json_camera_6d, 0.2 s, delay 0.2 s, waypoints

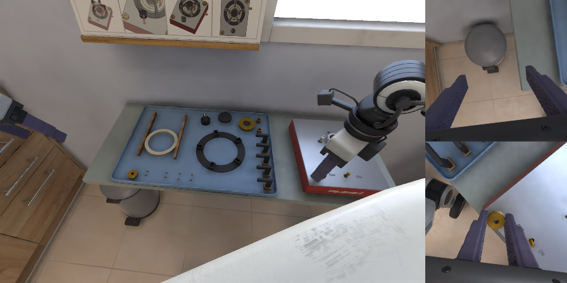R 279 79 482, 0 61 79, 80 -48 37, 27. L -447 -17 491, 3 35 94, 99 8 -6, 93. Base. Head -20 52. Camera 520, 0 -62 -79
{"right": {"position": [0.279, 0.079, 0.482], "rotation": [-0.602, -0.629, 0.491, 0.798, -0.476, 0.369], "gripper": 0.027}, "left": {"position": [-0.447, -0.017, 0.491], "rotation": [0.096, -0.935, 0.341, 0.995, 0.080, -0.062], "gripper": 0.093}, "base": [0.000, 0.000, 0.000], "head": [-0.350, 0.906]}

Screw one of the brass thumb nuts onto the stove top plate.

{"right": {"position": [0.279, 0.080, 0.483], "rotation": [-0.600, -0.630, 0.494, 0.800, -0.475, 0.366], "gripper": 0.022}, "left": {"position": [-0.447, -0.017, 0.491], "rotation": [0.095, -0.936, 0.338, 0.995, 0.079, -0.060], "gripper": 0.093}, "base": [-0.001, 0.000, 0.000], "head": [-0.349, 0.904]}
